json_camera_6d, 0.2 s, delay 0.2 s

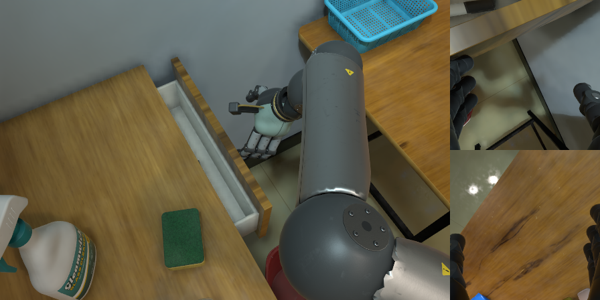R 739 -107 568, 3 49 87, -96 -24 16, 126, tips 0 -75 145, 23 74 147, 0 74 147, -23 74 147. L 56 -53 821, -35 17 92, 3 -98 19, 105, tips 0 63 145, 23 -60 147, 0 -60 147, -23 -61 147. Camera 1496, -3 -48 -88
{"right": {"position": [0.739, -0.107, 0.568], "rotation": [-0.287, 0.841, -0.459, -0.958, -0.238, 0.162], "gripper": 0.126, "thumb": [0.000, -0.075, 0.145], "index": [0.023, 0.074, 0.147], "middle": [0.000, 0.074, 0.147], "ring": [-0.023, 0.074, 0.147]}, "left": {"position": [0.056, -0.053, 0.821], "rotation": [-0.937, -0.095, -0.337, 0.031, -0.981, 0.192], "gripper": 0.105, "thumb": [0.000, 0.063, 0.145], "index": [0.023, -0.060, 0.147], "middle": [0.000, -0.060, 0.147], "ring": [-0.023, -0.061, 0.147]}}

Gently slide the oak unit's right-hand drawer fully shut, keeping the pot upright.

{"right": {"position": [0.739, -0.108, 0.568], "rotation": [-0.287, 0.842, -0.457, -0.958, -0.238, 0.161], "gripper": 0.126, "thumb": [0.000, -0.075, 0.145], "index": [0.023, 0.074, 0.147], "middle": [0.000, 0.074, 0.147], "ring": [-0.023, 0.074, 0.147]}, "left": {"position": [0.004, -0.029, 0.809], "rotation": [-0.935, -0.099, -0.342, 0.033, -0.981, 0.194], "gripper": 0.106, "thumb": [0.000, 0.063, 0.145], "index": [0.023, -0.065, 0.146], "middle": [0.000, -0.061, 0.147], "ring": [-0.023, -0.061, 0.147]}}
